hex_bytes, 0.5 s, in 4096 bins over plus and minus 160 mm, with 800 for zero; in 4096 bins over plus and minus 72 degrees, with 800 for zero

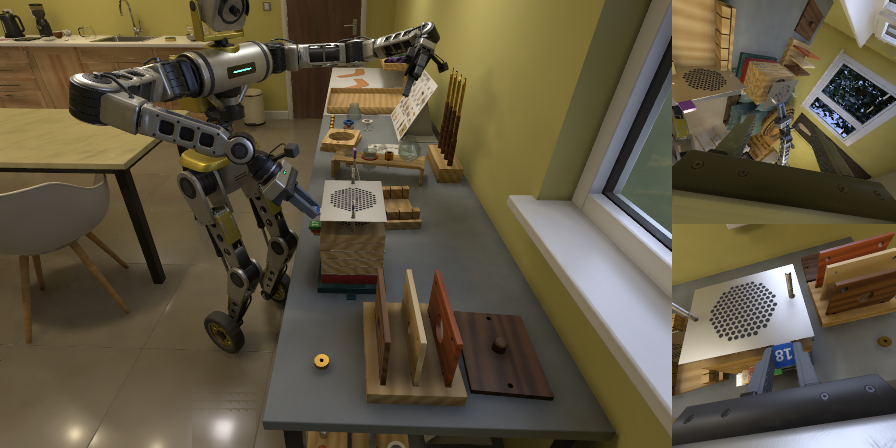R -53 442 737, 71 70 -3, -4 0 -100, 26. L 222 247 1124, -32 50 -80, 22 -79 -58, 75. Base. Camera 653, 0 55 84, 100 0 0

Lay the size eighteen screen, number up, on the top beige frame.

6D27F79368087FA7F7A2280080080080080080050E800800800
